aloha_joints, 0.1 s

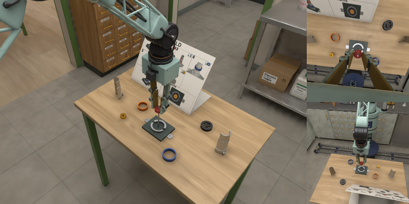R joints -1 49 84 0 47 2, 921 20 153, -1 0 -100, 0 -100 0, 36. Torso joints 221. Camera 354 -473 897, 53 49 -69, 68 -73 0
[-0.022, 0.855, 1.471, 0.000, 0.820, 0.027, 0.20, 0.221]

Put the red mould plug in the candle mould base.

[-0.023, 0.861, 1.474, 0.001, 0.810, 0.026, 0.17, 0.221]
